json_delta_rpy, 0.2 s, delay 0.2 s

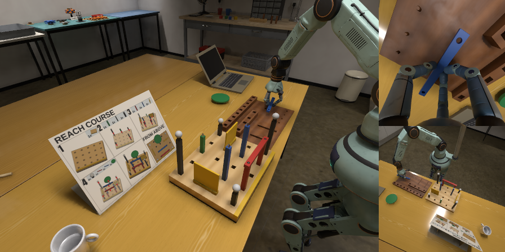R 401 -302 768, 1 0 -100, 99 12 1, 13, tips 0 -20 146, 7 9 142, -8 9 142. Base. Camera 182 848 1373, 47 -67 -58, -82 -57 -1

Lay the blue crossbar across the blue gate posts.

{"arm": {"position": {"x": -1.2, "y": 36.3, "z": 27.6}, "rotation": {"roll": -0.2, "pitch": 0.3, "yaw": -0.5}, "grip": 0.00}}
